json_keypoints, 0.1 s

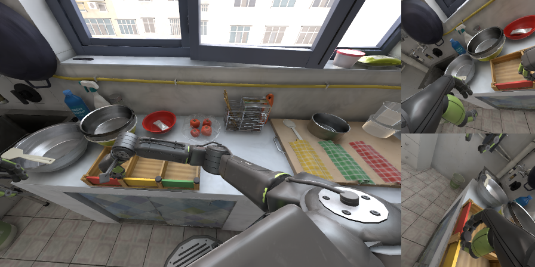R 484 163 97, 1 1 -100, 54 84 1, 18, tips 15 29 124, 23 61 125, 6 63 125, -10 42 57, -22 41 52. L 464 373 242, 0 0 -100, -100 -3 0, 34, tips 15 -22 125, 24 -71 126, 6 -71 126, -10 -40 66, -21 -39 60. Base. Head -25 45. Camera 96 -31 613, 64 -30 -71, -42 -91 0
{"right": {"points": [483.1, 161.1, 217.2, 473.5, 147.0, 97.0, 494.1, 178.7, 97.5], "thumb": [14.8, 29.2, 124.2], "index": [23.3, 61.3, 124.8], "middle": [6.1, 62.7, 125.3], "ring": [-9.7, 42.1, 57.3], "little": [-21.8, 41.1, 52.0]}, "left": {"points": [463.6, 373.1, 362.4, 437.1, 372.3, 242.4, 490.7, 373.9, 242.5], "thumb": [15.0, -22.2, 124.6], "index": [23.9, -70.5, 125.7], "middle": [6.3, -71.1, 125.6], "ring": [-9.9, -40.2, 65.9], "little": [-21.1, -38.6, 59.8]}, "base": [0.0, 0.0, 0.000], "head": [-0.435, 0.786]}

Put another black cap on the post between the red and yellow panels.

{"right": {"points": [482.8, 161.8, 214.0, 477.2, 153.8, 93.8, 489.6, 172.9, 94.1], "thumb": [14.8, 37.2, 122.2], "index": [23.3, 58.3, 123.9], "middle": [6.1, 58.2, 123.5], "ring": [-10.2, 42.5, 56.4], "little": [-21.6, 41.8, 50.9]}, "left": {"points": [463.7, 373.1, 362.3, 437.1, 372.4, 242.2, 491.1, 374.0, 242.4], "thumb": [15.1, -22.1, 124.6], "ring": [-9.9, -40.1, 65.9], "little": [-20.8, -38.6, 59.8]}}
